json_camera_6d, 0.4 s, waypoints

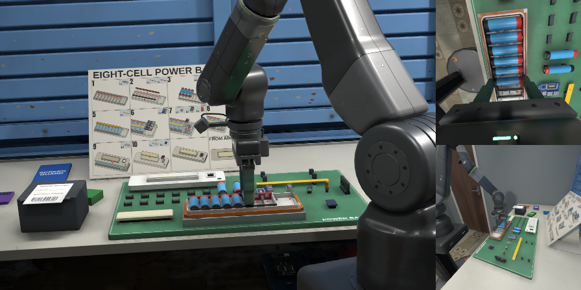R 60 97 1228, 4 97 25, -6 -25 97, 64. Camera 476, -4 -97 -26
{"arm": {"position": [0.060, 0.097, 1.228], "rotation": [-0.997, 0.055, -0.049, -0.061, -0.249, 0.966], "gripper": 0.064}}

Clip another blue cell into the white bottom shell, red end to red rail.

{"arm": {"position": [0.060, 0.099, 1.229], "rotation": [-0.997, 0.049, -0.051, -0.062, -0.254, 0.965], "gripper": 0.079}}
